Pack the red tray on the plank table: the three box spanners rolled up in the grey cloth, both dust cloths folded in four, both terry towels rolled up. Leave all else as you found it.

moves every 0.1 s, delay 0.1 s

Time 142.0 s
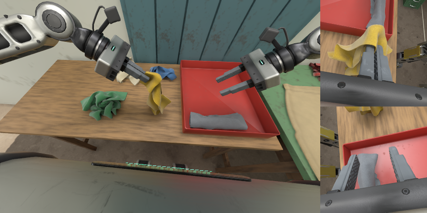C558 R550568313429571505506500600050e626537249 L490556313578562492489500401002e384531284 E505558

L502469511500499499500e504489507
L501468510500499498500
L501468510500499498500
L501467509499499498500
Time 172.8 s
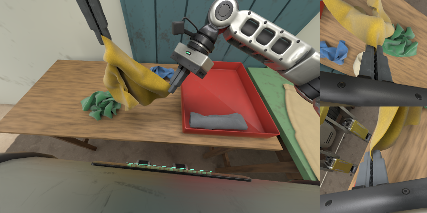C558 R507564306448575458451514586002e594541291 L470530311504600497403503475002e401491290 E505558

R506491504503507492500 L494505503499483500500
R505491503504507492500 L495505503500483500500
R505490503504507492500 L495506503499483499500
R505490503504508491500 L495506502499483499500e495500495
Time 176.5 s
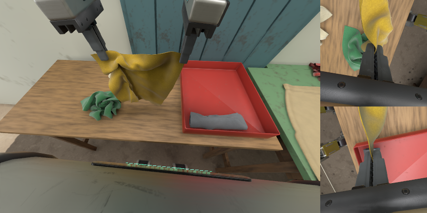C558 R515543313491600500506500600002e586509295 L463543316509600500494500400002e393493284 E505558

R503499500 L497498500
R503499500501501500500 L496498501
R503499500 L497499501
R503498500 L497499500499500500500
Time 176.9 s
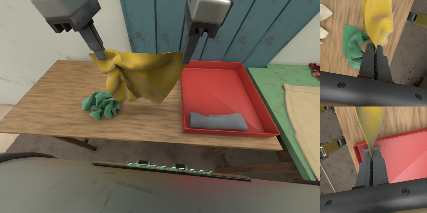C558 R516542313491600501506500600002e588508295 L461542316509600500494500400002e392494284 E505558

R504499500 L497499500
R503499500 L497499500
hold
hold
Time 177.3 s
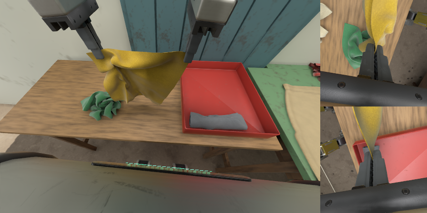C558 R517542313491600501506500600002e589508294 L460542316509600499494499400002e392494283 E505558

R501500500
L500500500
hold
hold
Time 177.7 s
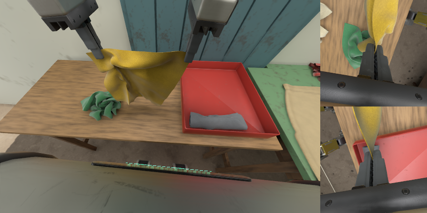C558 R518542313491600501507500600002e589508294 L460542316509600499493500400002e392494283 E505558

hold
hold
hold
hold
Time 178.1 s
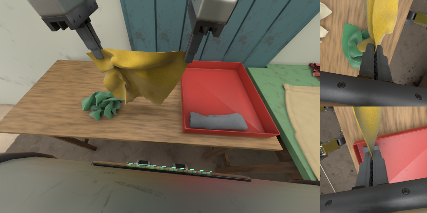C558 R518542313491600501507500600002e589508294 L460542316509600499493500400002e392494283 E505558

hold
hold
hold
hold
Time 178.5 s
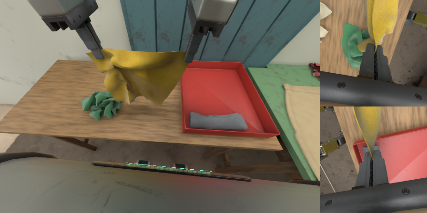C558 R518542313491600501507500600002e589508294 L460542316509600499493500400002e392494283 E505558

hold
hold
hold
R501494500 L502506500500500494500
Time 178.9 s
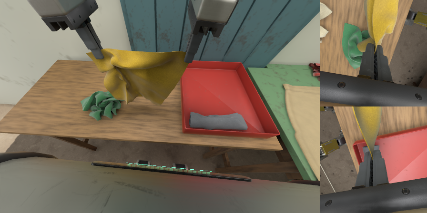C558 R518542313491600501507500600002e589508294 L460542316509600499493500400002e392494283 E505558

R502489500500500501500 L503513501500500488500
R501487501500500502500 L504516501499500485500
R501487501500500502500 L506515501499499485500
R501487501500500502500 L507515500499499485500
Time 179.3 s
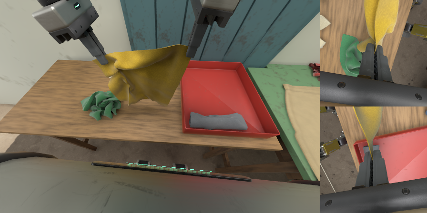C558 R518538313489599501507500600002e589507293 L461547317525597498493500400002e387500281 E505558

R500487501500500502500 L507515500500500485500
R499488501500500502500e500491497 L507515500499500485500
R498488501500500502500e500488496 L508515501499500485500
R498488501500500502500e500488496 L509514501499500485500
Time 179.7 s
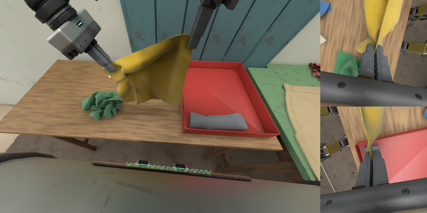C558 R518532313486599501506500600002e589505292 L465553317546589497494500400002e382508277 E505558

R497489501500500502500e499490497 L510514501500500485500
R496489501500500502500e498492498 L511514500499499486500
R495489501500500502500 L511513500499499486500
R495489502500500502500 L512512500499500485500
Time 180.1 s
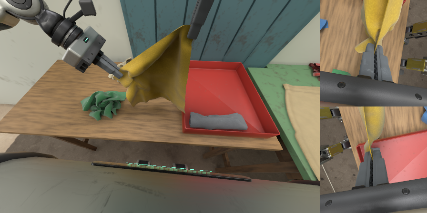C558 R516527314483599501506500600002e589500291 L469559317564577496494500400002e378515274 E505558

R495490501500500502500 L512513500499500485500
R494491501500501502500 L513512500499500485500
R493491501500501502500 L513511500500500485500
R493491502501500502500 L514511500500500485500
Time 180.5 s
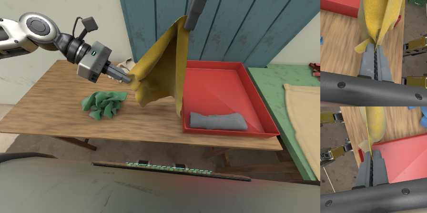C558 R514523314481598501507500600002e587499292 L475564317579561495493500400002e377521273 E505558

R493492502501500502500 L514511500499500485500
R492493502500500502500 L515510500499500486500
R492493502500500502500 L515509500499500486500
R492493501500500502500 L516509500499500485500
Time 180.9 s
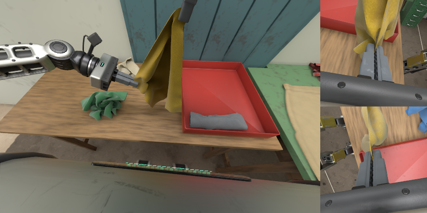C558 R511521315478598501507500600002e584497292 L480568317589545494494500400002e378526274 E505558

R491494501500500503500 L516508500499500485500
R490495502 L516508500499499485500e507528505
R491496502500500502500 L515507500499500486500e507532502
R494497501 L510505500500500491500e505524500
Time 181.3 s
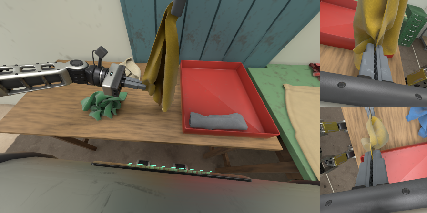C558 R507518316475597501507501600002e582497293 L488571317597522494494500400002e380535277 E505558

Le502510499
hold
hold
hold
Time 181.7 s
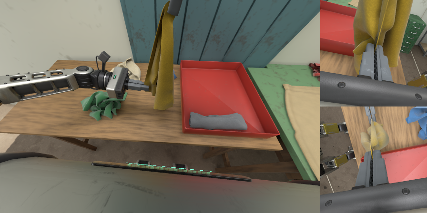C558 R505518316475597501507500600002e581496294 L490572317598517494494500400002e382542277 E505558

L500500500500500500500
hold
hold
hold
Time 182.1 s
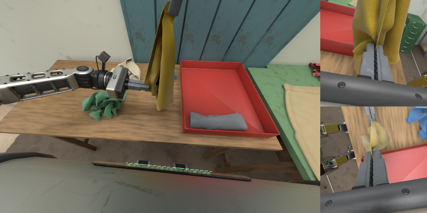C558 R506518316475597501507501600002e581496294 L490572317598517494494501400002e382542277 E505558

L500500500500500500518
hold
hold
hold
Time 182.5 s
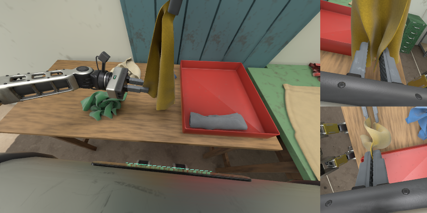C558 R506518316475597501507500600002e581496293 L490572317598517495494501400020e382542277 E505558

L500500500500500500520
hold
hold
hold
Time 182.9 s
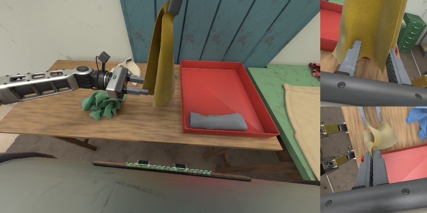C558 R506518316474597501507500600002e581496293 L490572317598517495494501400040e382542277 E505558

hold
hold
hold
hold
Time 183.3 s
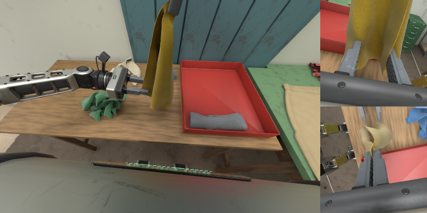C558 R506518316474597501507501600002e581496293 L490572317598517495494501400040e382542277 E505558

hold
hold
hold
hold
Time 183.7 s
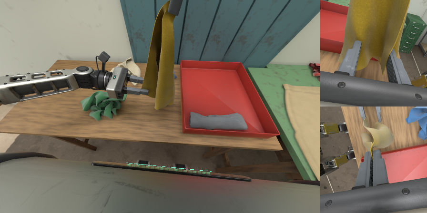C558 R506518316474597501507501600002e581496293 L489572317598517495494501400040e382542277 E505558

hold
hold
hold
hold
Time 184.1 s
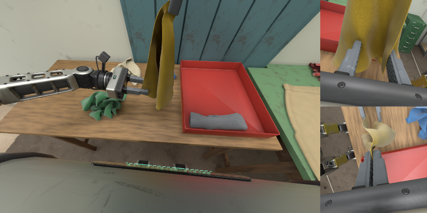C558 R506518316474597501507501600002e581496293 L490572317598517495494501400040e382542277 E505558

hold
hold
hold
hold
